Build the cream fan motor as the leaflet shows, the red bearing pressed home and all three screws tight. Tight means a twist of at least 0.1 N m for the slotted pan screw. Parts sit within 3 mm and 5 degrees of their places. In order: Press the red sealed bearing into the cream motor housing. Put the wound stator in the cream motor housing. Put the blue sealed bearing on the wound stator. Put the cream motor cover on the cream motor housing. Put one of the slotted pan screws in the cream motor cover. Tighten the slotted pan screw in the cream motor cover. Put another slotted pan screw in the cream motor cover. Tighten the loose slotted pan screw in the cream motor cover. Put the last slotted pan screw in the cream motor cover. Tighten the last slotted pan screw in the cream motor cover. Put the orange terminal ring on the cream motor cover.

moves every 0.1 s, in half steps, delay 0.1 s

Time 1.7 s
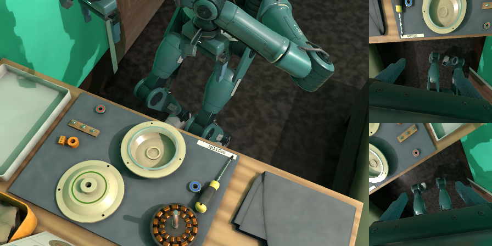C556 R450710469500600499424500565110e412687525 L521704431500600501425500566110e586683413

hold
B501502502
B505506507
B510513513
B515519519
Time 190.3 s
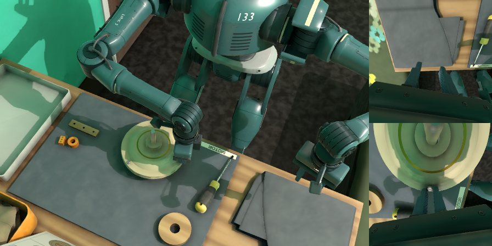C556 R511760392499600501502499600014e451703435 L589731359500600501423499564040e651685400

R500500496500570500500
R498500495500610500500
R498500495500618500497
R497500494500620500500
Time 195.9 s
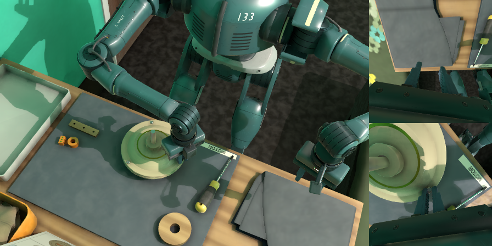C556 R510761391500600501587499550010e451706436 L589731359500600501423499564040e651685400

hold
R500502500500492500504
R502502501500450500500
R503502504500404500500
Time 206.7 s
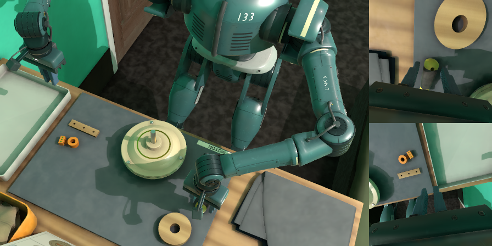C556 R414732439499600500409499542015e414691512 L525769360500600501414499551048e597697376

L500520500
L500512500
hold
hold
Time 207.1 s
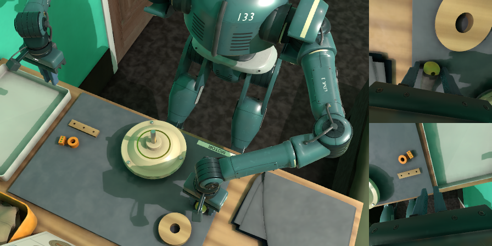C556 R414732439499600500409499542015e414691512 L525772360500600501414499551048e597698376

L500500500498500499497
L500500500500500500496
L500500500500500500497
hold
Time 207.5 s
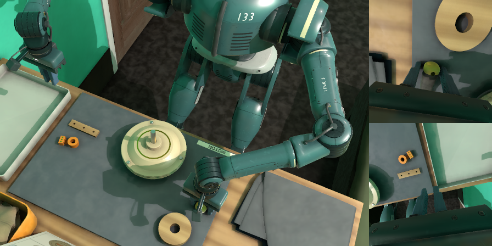C556 R414732439499600500409499542015e414691512 L525772360500600501414499551042e596698376

L500500500500500500497
hold
L500500500500500500497
L500500500
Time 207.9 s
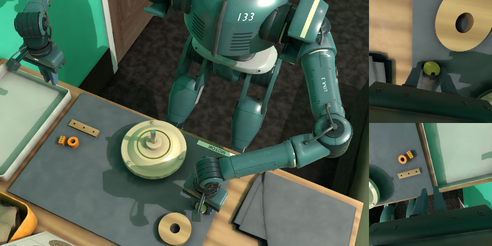C556 R414732439499600500409499542015e414691512 L525772360500600501414499551036e596698376

L500500500500500500497
hold
L500500500500500500497
hold
hold
L500500500500500500496
L500500500500500500508
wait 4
L500496500504500497500
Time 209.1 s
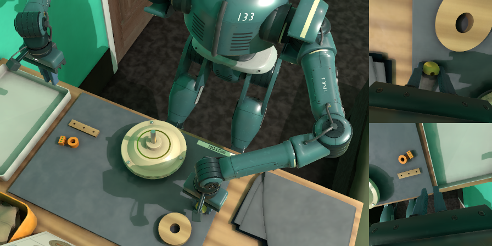C556 R414732439499600500409499542015e414691512 L525772360500600501414500551033e596698376

L500492500510500494500
L500484500517498491500
L503478499521498487500
L510476494524494486500
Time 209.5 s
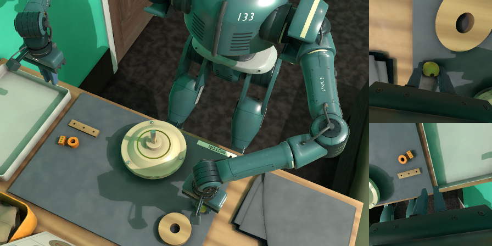C556 R414732439499600500409499542015e414691512 L525771360504600508414499551033e594698376

L518474492526486487500
L525476491525480489500
L533478491522478489500
L535480490521478491500
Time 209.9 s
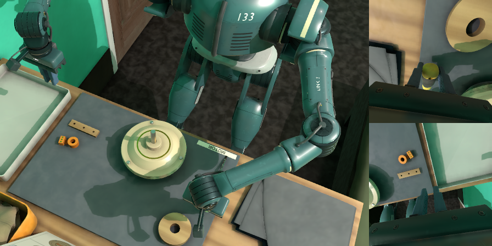C556 R414732439499600500409499542015e414691512 L529765358512596526409499542033e589697376

L538482489520476493500
L539482492519474495500
L540482495519474495500
L538482498520474497500
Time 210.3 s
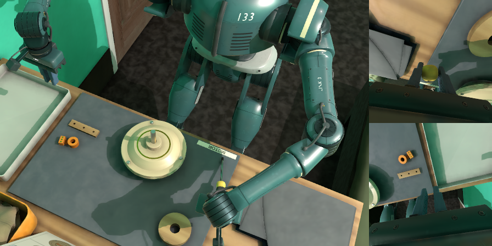C556 R414732439499600500409499542015e414691512 L537761356510590543403499525033e592698376

L539482499520474497500
L538482501520474497500
L537482504520474497500
L536482506521474500500
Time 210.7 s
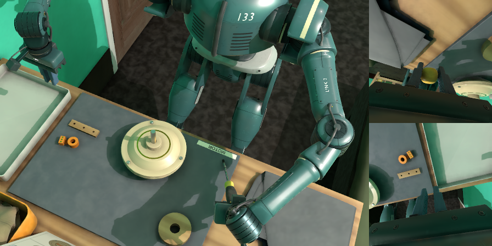C556 R414732439499600500409499542015e414691512 L545757356502582557400499505033e598699376

L536480509521476503500
L532478513521476503500
L526476515523478504500
L519476515525482505500
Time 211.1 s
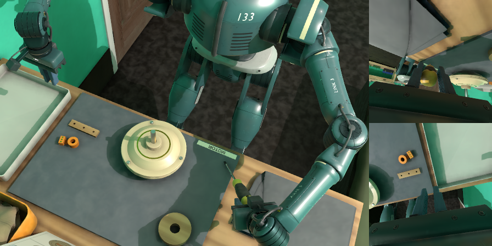C556 R414732439499600500409499542015e414691512 L554752358488571569401499484033e609700377

L513478514525486505500
L508482511520492505500
L502486508514498503500
hold
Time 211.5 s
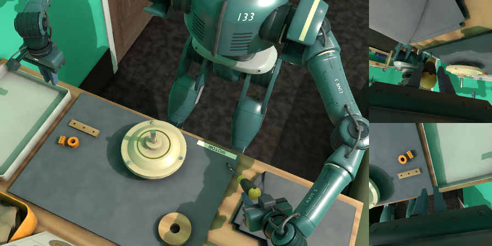C556 R414732439499600500409499542015e414691512 L556748361479559578403499475032e611702378

L499498502
hold
hold
L498506495497502498500
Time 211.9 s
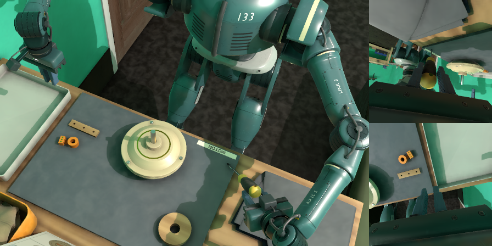C556 R414732439499600500409499542015e414691512 L556747361479557580403500475032e611702378

L497514489492504498500
L491518483489510499500
L484520480488514498500
L477520480488518498500
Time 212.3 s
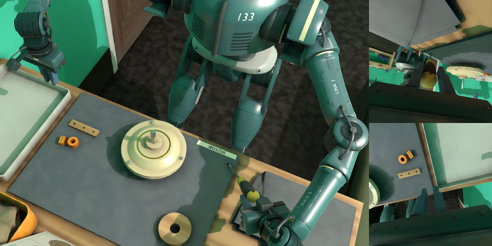C556 R414732439499600500409499542015e414691512 L555750359484562577402499480032e607702377

L473518483488520498500
L471516486489520499500
L469514490489520499500
L470514492491522500500
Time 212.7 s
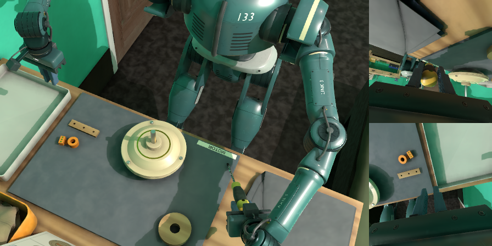C556 R414732439499600500409499542015e414691512 L549754355496568573400500495032e594702376

L469512494491522500508
L466514495491520500500
L466514495490520501500
L467514498492522502500
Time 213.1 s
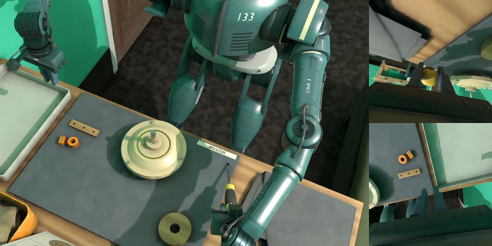C556 R414732439499600500409499542015e414691512 L542757354507573568401500511032e580702378

L469512499492522502500
L467514502490522501500
L467514502490522501500
L467514502492520502500
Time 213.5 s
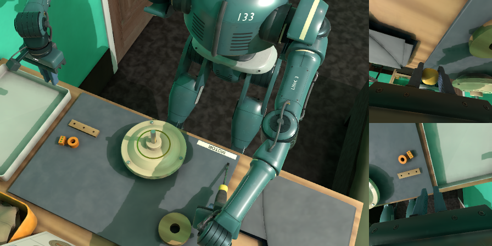C556 R414732439499600500409499542015e414691512 L535760354517577561404499527032e567703381

L465514505492520502500
L467516506489520503500
L469518506491520504500
L472518505490518506500e506490497
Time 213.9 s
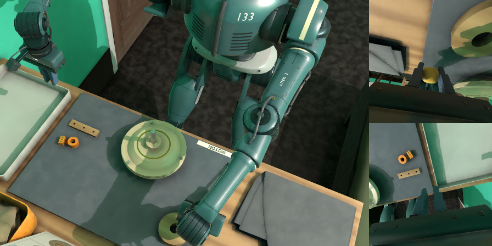C556 R414732439499600500409499542015e414691512 L527763355524582552409500542032e557704386

L474520506488514505500e527484485
Re501494503 L485520503490508506500e531486485
L491518500492504507500
L497516498490502506500
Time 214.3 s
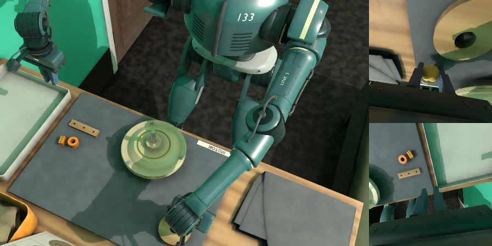C556 R414732439499600500409499542015e414691512 L523767356525586544414500551032e559702385

L499516497490500506500
L499512497493500505500
L498510499495500504500
L498506499496500503500
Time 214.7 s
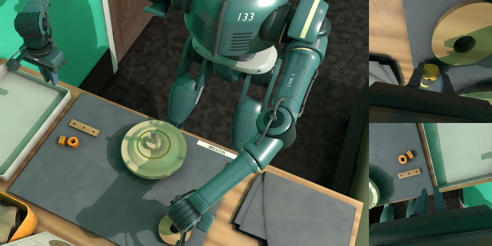C556 R414732439499600500409499542015e414691512 L523771356522590538414499551032e566701382

hold
hold
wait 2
L500500500500500500514
L500500500500500500510
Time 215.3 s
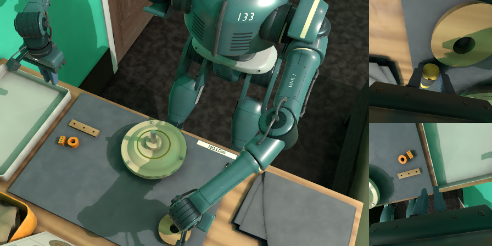C556 R414732439499600500409499542015e414691512 L522771356521590537414499551032e566700381

hold
hold
L503500504
L506500510
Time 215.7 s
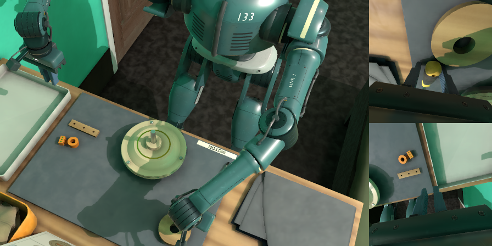C556 R414732439499600500409499542015e414691512 L522771356521590537414499551042e566700381

L511500513
L512500516
L509500512
hold
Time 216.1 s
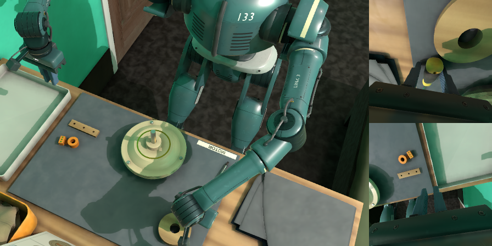C556 R414732439499600500409499542015e414691512 L524771358521590537414500551042e572699379

hold
L499500502500500500497
hold
L500500500500500500497
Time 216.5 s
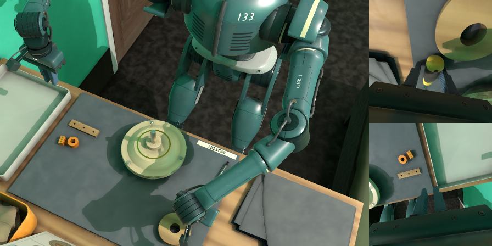C556 R414732439499600500409499542015e414691512 L525771359521590537414500551039e573699379

hold
L500502500500500500497
hold
hold
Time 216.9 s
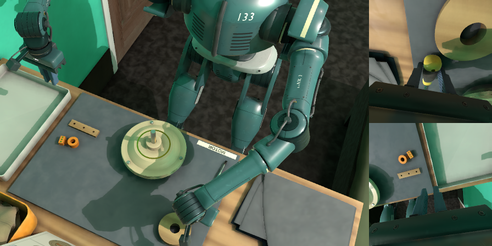C556 R414732439499600500409499542015e414691512 L525771359521590537414500551034e573699379

hold
L502494501504500497500
L503486502509500496500
L506476501514496492500
L514470499518490489500
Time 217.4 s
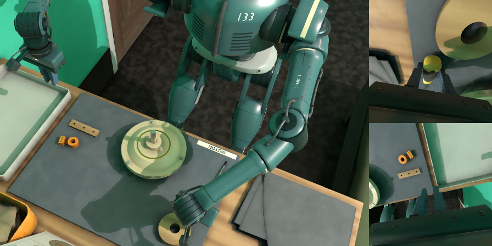C556 R414732439499600500409499542015e414691512 L525770359523589540414499551034e571699379

L525470496518482492497
L536474493516476493496
L495506502497506501500
L474518506491518504497
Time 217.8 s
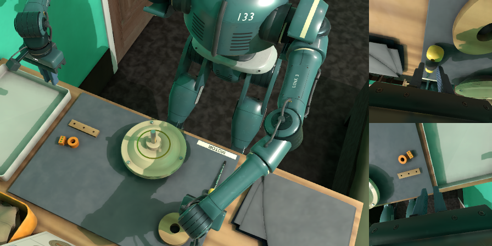C556 R414732439499600500409499542015e414691512 L530764358522581553408500539029e570700380

hold
L503506499498500499497
hold
hold
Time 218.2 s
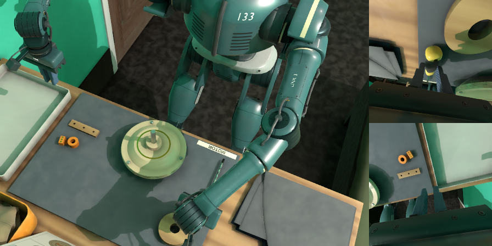C556 R414732439499600500409499542015e414691512 L527765359525584548411499546026e568700381

L503504499500500500496
L503504499500500500508
hold
hold
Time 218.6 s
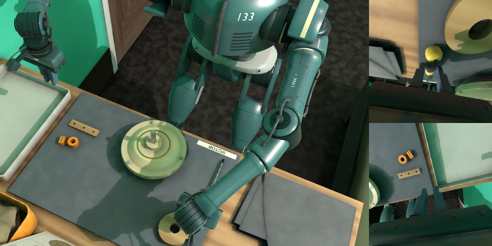C556 R414732439499600500409499542015e414691512 L527765359524584549411499546026e568700380

hold
hold
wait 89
L500500500500500500500
hold
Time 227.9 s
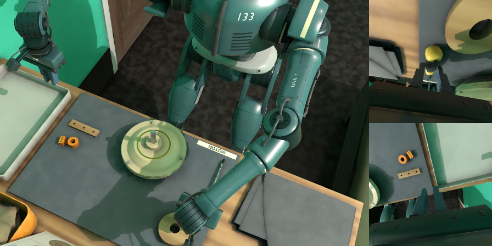C556 R414732439499600500409499542015e414691512 L527765359524584549411499546026e568700380

hold
hold
L500502500500500500529
hold
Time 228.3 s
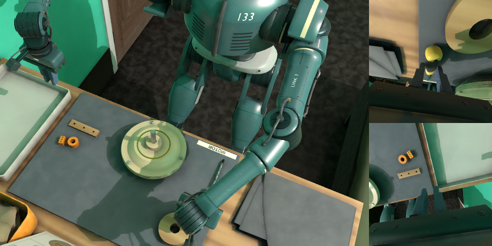C556 R414732439499600500409499542015e414691512 L527765359524584549411499546025e568700380

hold
hold
hold
hold
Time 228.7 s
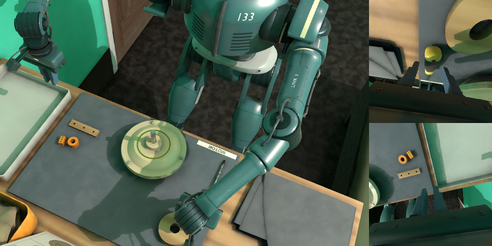C556 R414732439499600500409499542015e414691512 L527765359524584549411499546054e568700380

hold
L498502499497498501500
L499504497495498502500
L499504497495496502500
L499504497494494503500
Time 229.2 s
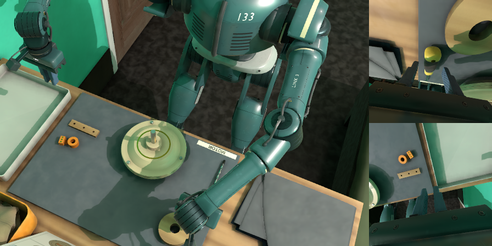C556 R414732439499600500409499542015e414691512 L527766359523585547411499545054e569699380

L498504499494494503500
L499504497494496503500
L497506498495496502500
L499506497495494502500
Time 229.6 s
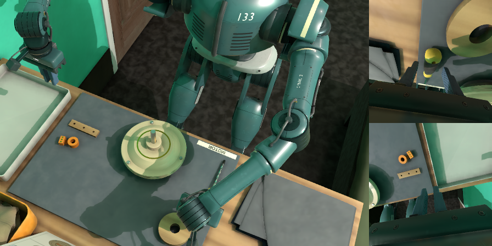C556 R414732439499600500409499542015e414691512 L527767359520587544409500542054e573698379

L499506497494494503500
L499506497492496502500
L498508499495496502500
L499512497496496503500
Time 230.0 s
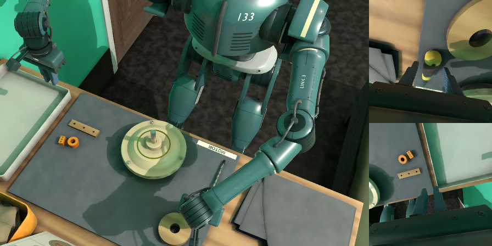C556 R414732439499600500409499542015e414691512 L526768358517590540408500538054e576698378

L499518497
L500520500
L499512502498500499500
L500504500
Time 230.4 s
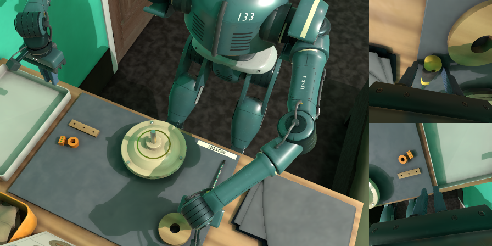C556 R414732439499600500409499542015e414691512 L526771358515591539407500537054e577699378

hold
L500500500500500500460
L500500500500500500460
L500500500500500500460
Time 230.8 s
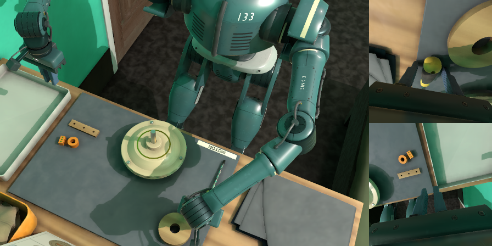C556 R414732439499600500409499542015e414691512 L526772358516591539407500537052e577699378

L500500500500500500460
L500500500500500500466
hold
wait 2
L500486500
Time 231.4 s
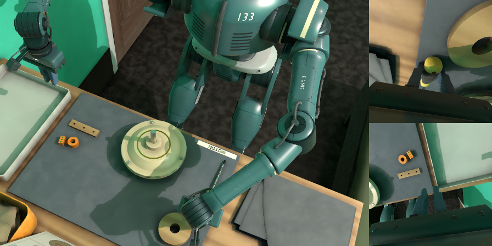C556 R414732439499600500409499542015e414691512 L526772358516591539407500537033e577699378

L500468500
L498442499499500502500
L497424498496500503500
L494418494488500505500
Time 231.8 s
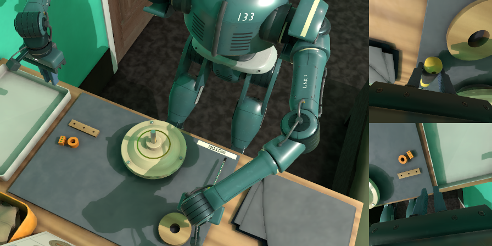C556 R414732439499600500409499542015e414691512 L526765358515591538407500537033e578695377

L492424493479500509500
L492438493474500510500
L492450493474500510500
L492458493474500510500e533458502
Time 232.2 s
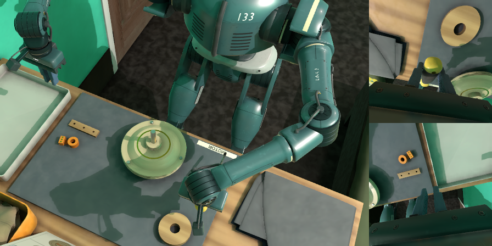C556 R414732439499600500409499542015e414691512 L524748356509597522407500537033e588682376

L491462492474500510500e528460504
L491466492474500510500
L493470492474500510500
L493472492471500511500
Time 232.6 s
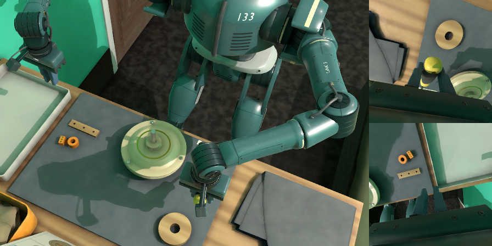C556 R414732439499600500409499542015e414691512 L523741355501600504407500537033e593676377

L491474492471500511500
L491476492474500510500
L491478492474500510500
L491478492473500512500
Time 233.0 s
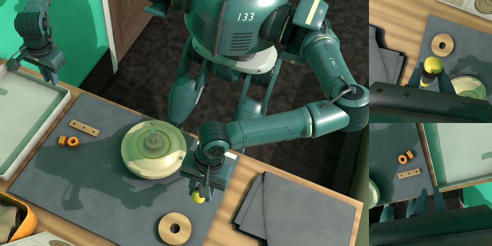C556 R414732439499600500409499542015e414691512 L521735353493598482407500537033e598671378

L491478492471500511500
L491480492472500509500
L490482490472500509500
L490484490474500510500
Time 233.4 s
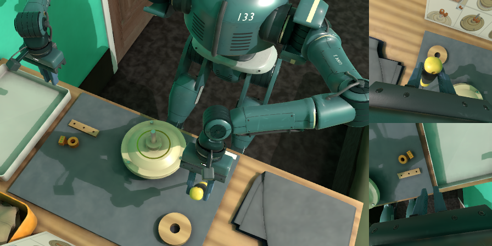C556 R414732439499600500409499542015e414691512 L519731351485591461407500537033e601668379

L490482490473500512500e504486505
L490482490471500511500
L487484490472500509500
L485486489474500510500
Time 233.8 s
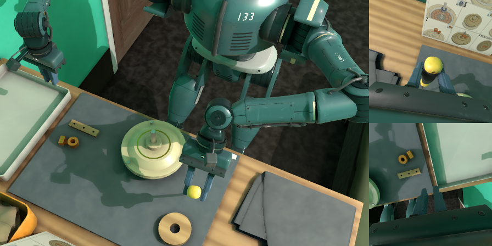C556 R414732439499600500409499542015e414690512 L516727349477579443407500537033e602666380

L485486489473500512500
L485488489471500511500
L482490487472500509500
L477492485474500510500
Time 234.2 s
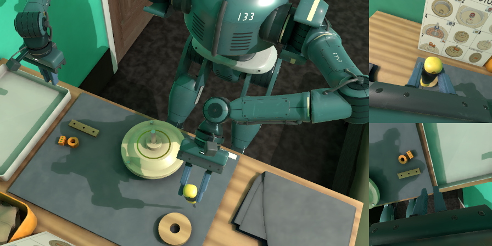C556 R414732439499600500409499542015e414691512 L513724346471563428407500537033e600667379

L476496482475500509500
L476500482482500508500
L477504485488500505500
L486502492
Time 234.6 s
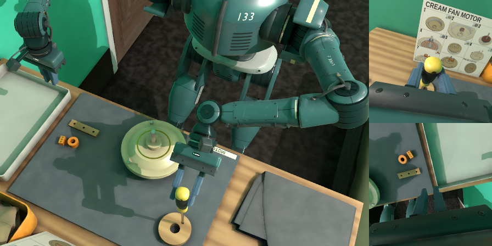C556 R414732439499600500409499542015e414691512 L508723342468547418407500537033e595670378

L497502498
hold
hold
L497502501
L494506503
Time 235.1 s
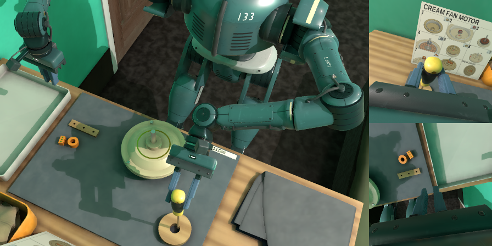C556 R414732439499600500409499542015e414691512 L506724341467545417407500537033e593671378

L494512503
L496514503
L499514502
L500514500
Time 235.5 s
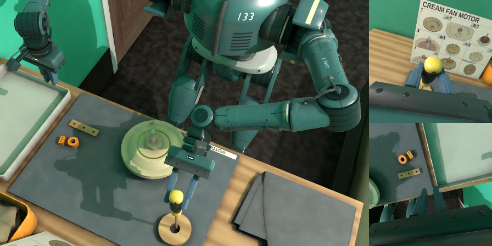C556 R414732439499600500409499542015e414691512 L505726342467545417407500537033e592672378

hold
L500502500
L500500500
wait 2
L500500500503500499500
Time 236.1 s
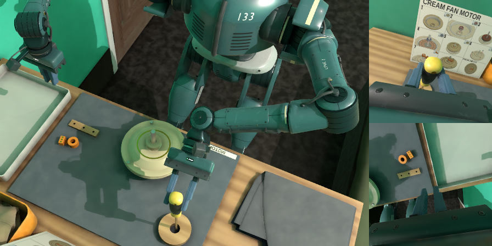C556 R414732439499600500409499542015e414691512 L505728342467545417407500537033e591673377

L499500502508500498500
L501500503515500494500
L503500504520500493500
L503502504524500490500
